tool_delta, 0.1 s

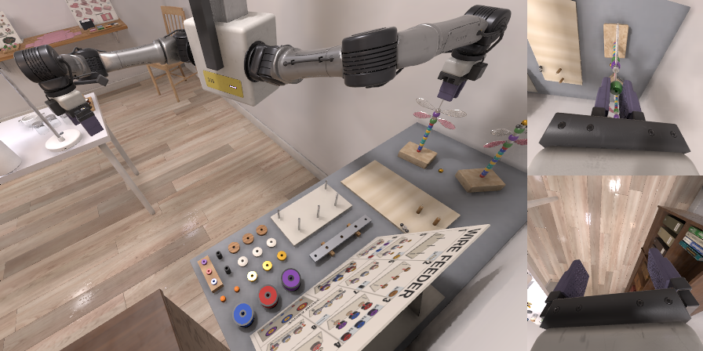R -557 363 601, 0 100 0, 79 0 -61, 94. L 492 395 649, 0 100 0, 84 0 55, 17. Base. Camera 1450, -7 72 69, 100 10 0

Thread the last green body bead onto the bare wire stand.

R500500500 L500500506500500500497 B500500500
